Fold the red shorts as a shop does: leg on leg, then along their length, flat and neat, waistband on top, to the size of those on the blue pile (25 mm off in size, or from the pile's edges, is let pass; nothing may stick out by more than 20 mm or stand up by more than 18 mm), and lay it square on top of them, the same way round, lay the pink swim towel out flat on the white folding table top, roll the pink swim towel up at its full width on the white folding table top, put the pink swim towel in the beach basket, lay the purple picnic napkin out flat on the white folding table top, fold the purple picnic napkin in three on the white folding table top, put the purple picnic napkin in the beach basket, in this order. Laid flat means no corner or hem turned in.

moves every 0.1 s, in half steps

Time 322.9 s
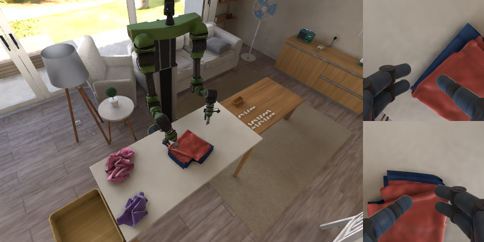C548 R499783446500600499414501552028t500477646i512522646m488522646e466768532 L571786512499600499497499400032t500525646i512476647m488475647e556774606

L522486508
L507496505502498499500
hold
R502500503501500502500 L502502503
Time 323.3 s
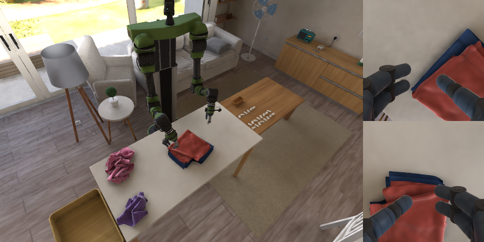C548 R499781445500600499414501552028t500477646i512522646m488522646e467767530 L572784512500600499498499400032t500525646i512476647m488475647e556774605

hold
hold
R502500503500500500500
R501500504
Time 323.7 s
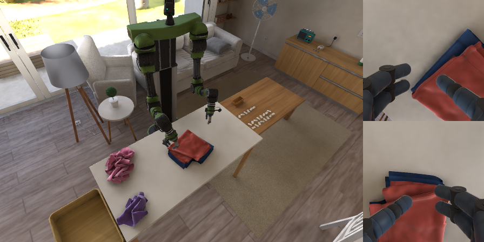C548 R500781445500600500414500552028t500477646i512522646m488522646e467766530 L572785512500600500498499400032t500525646i512476647m488475647e556774605

hold
hold
hold
L504506499500502500500t500501500
L505524481498514501500t500502500i500498500m500499500
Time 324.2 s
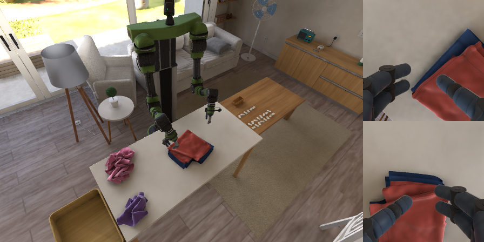C548 R499781445500600500414500552028t500477646i512522646m488522646e467766530 L572785512500600499498499400032t500525646i512476647m488475647e556774605

L508544458496528501500
L508560443494538502500
L509568434494542502500m500499500
L510570431494544502500
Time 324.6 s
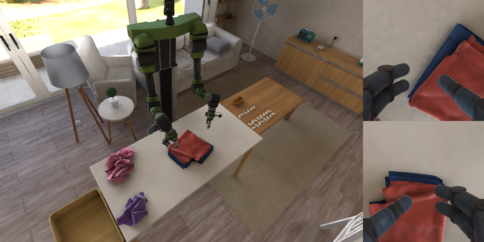C548 R499781445500600500414500552028t500477646i512522646m488522646e467766530 L573792504499600498481498402036t500527646i512474647m488475647e558773601

L510570429492544503500
L510570429492546503500
L510568429491546502500
L510568429491544502500
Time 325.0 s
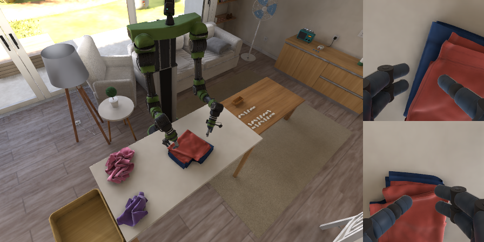C548 R499781445500600500414500552028t500477646i512522646m488522646e467767530 L574804492497600495457494410036t500527646i512474647m488474647e561770593

L509566434491542502500
L506560452494530502500
L503550475
L500544490
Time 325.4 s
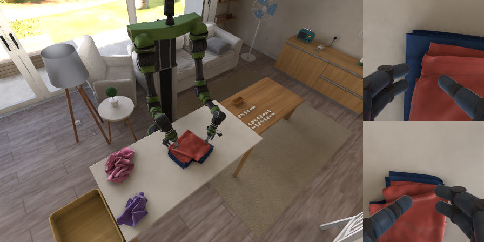C548 R499781445500600500414500552028t500477646i512522646m488522646e467767530 L575813483494600493441491420036t500527646i512474647m488474647e564766585

L499540498
L500540500
L498538501
L500528500
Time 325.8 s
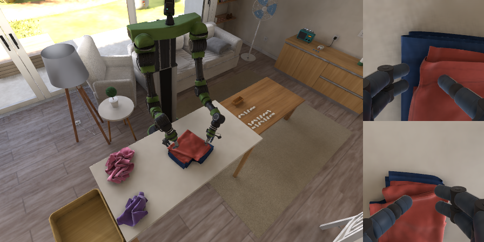C548 R499781445500600500414500552028t500477646i512522646m488522646e467767530 L574819482494600493440491420036t500527646i512474647m488474647e564766585

hold
hold
hold
hold
L499502498502500499500t500505500i500495500m500495500
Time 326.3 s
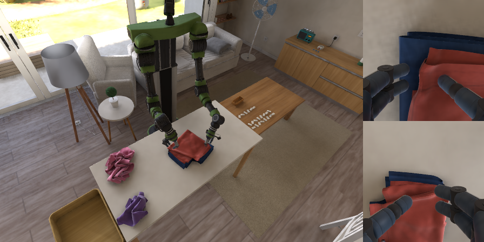C548 R499781445500600500414500552028t500477646i512522646m488522646e467767530 L574821482494600493440491420036t500527646i512474647m488474647e564766585

L496504495503500498500
L491504492505500496500
L491502492505500496500
L490502490505500496500
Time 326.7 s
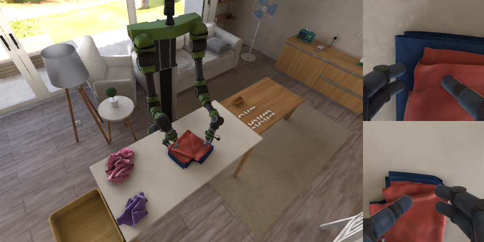C548 R499781445500600500414500552028t500477646i512522646m488522646e467767530 L573822480496600495440493420045t500532646i512469647m488469647e564765583

L491504492505500496500
L495508494
L499510498
L501512502
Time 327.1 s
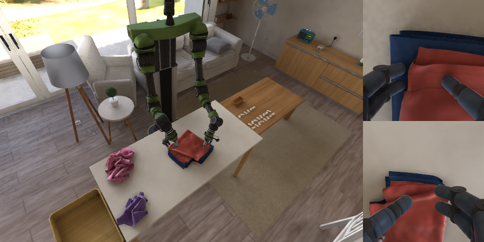C548 R499781445500600500414500552028t500477646i512522646m488522646e467767530 L572823479498600497440496420046t500532646i512469647m488469647e563764581

L501512502
L501514502
L501514502
hold
